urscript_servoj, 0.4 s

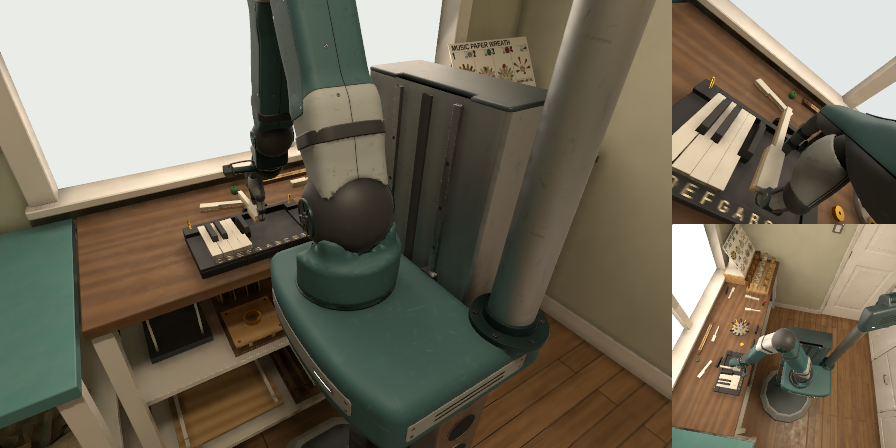R joints 96 18 140 -15 5, 37 -417 116, 5 0 -100, -16 -99 -1, 32, tips 15 14 124, 15 76 126, 7 44 63. Torso joints 648. Base. Camera 286 355 574, -43 -73 -54, -86 51 0
servoj([1.6681, 0.3195, 2.4515, -0.2637, 0.0810])
rq_move(171)
set_thumb([0.015, 0.014, 0.124])
set_index([0.015, 0.076, 0.126])
set_middle([0.007, 0.044, 0.063])
set_torso([0.648])
set_base([0.000, 0.000, 0.0000])

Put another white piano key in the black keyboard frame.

servoj([1.6644, 0.4382, 2.4462, -0.3838, 0.0969])
rq_move(212)
set_thumb([0.016, 0.028, 0.123])
set_index([0.016, 0.064, 0.124])
set_middle([0.007, 0.045, 0.063])
set_base([0.000, 0.000, 0.0002])
